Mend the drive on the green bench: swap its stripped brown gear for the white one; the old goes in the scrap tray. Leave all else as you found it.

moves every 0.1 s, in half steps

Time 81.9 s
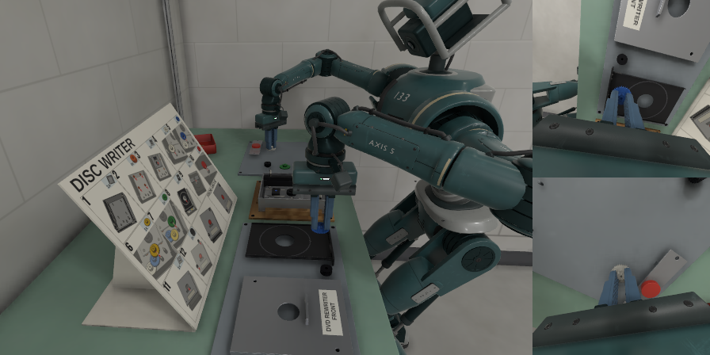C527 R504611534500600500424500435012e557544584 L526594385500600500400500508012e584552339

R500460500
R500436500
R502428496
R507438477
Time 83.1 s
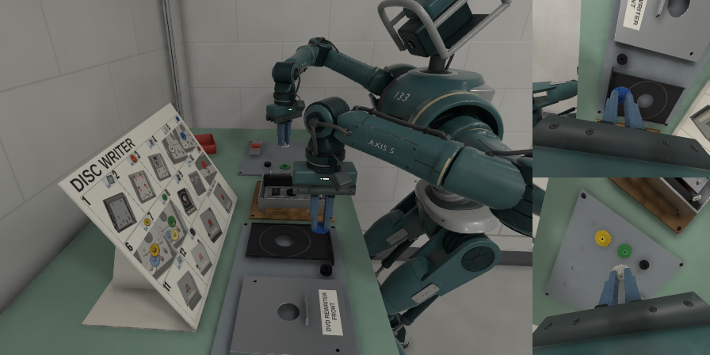C527 R514594500500600501424500435012e545531564 L526594385500600500400500508012e584551339

R530502395e469488419
R530502395
R532500394
R532502394
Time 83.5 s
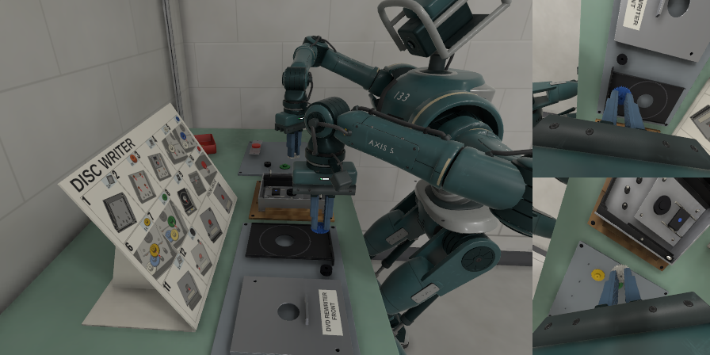C527 R520595474500600501424500435012e539529545 L526594385500600500400500508012e584551339

R531502395
R531502395498500499500
R531500397
R530500399e507498404
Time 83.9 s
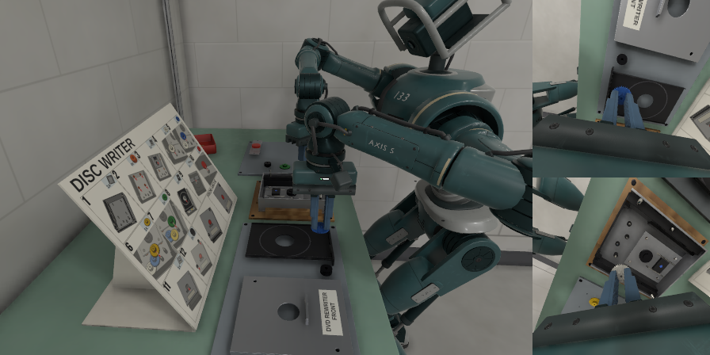C527 R527595452500600500424501435012e537530525 L526594385500600500400500508012e584551339

R527502409
R520502430
R513500453
R507500477
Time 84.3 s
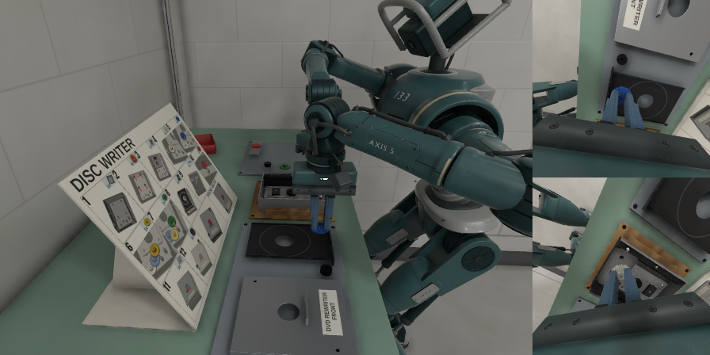C527 R531595436500600500424500435012e539531510 L526594385500600500400500508012e584551339

hold
hold
hold
hold
R500518500
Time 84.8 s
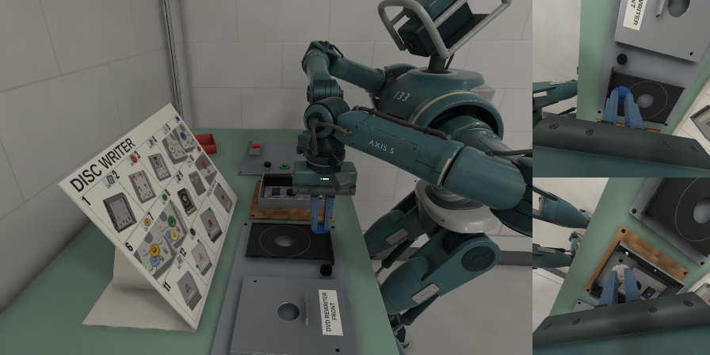C527 R531595435500600500424500435012e539531509 L526594385500600500400500508012e584551338

R501536498
R501550498
R501554498
R503546499
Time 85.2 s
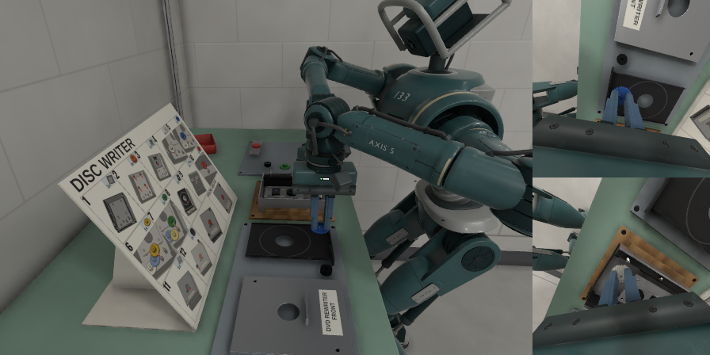C527 R531604435500600500424500435012e538535508 L526594385500600500400500508012e584551338

R501532498
R500522500
R500518500
hold
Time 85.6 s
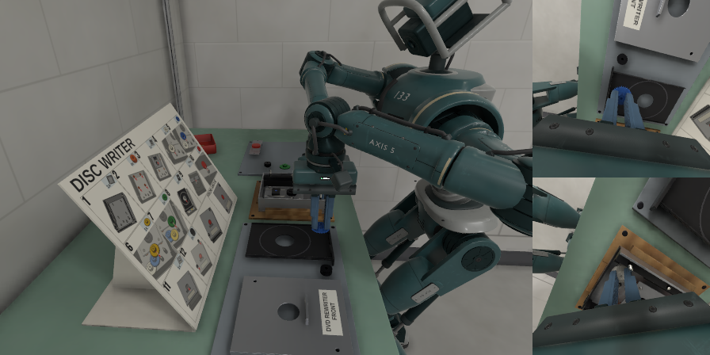C527 R531610435500600500424500435012e537538507 L526594385500600500400500508012e584551339

R500504500
R500502500
hold
R500502500500500500510
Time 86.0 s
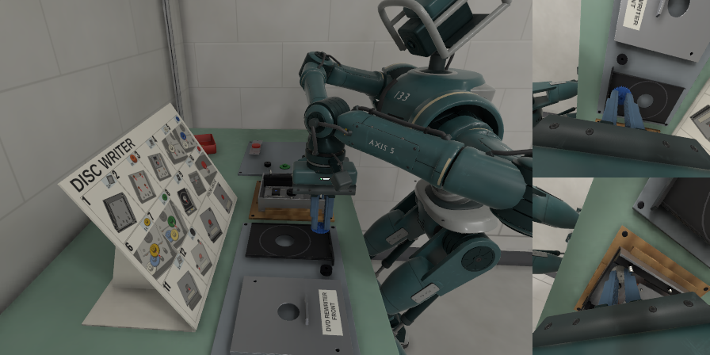C527 R531610435500600500424500435012e537538507 L526594385500600500400500508012e584551338

hold
R500502500
hold
R500498500
R500482500
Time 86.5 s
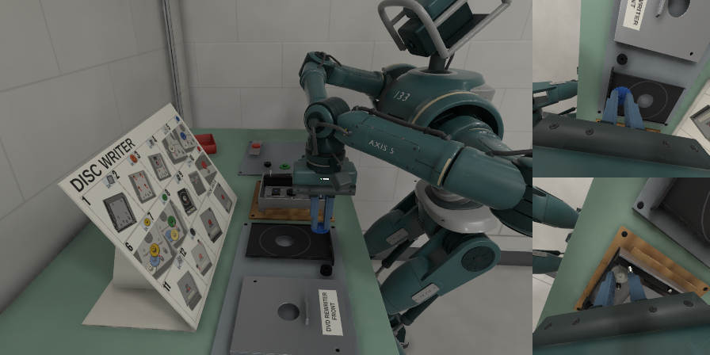C527 R531610435500600500424500435022e537538507 L526594385500600500400500508012e584551338

R500460500 L501500503
R500440504 L500500518
R499432513500504500500 L503500537
R497450540500516500500 L503498554
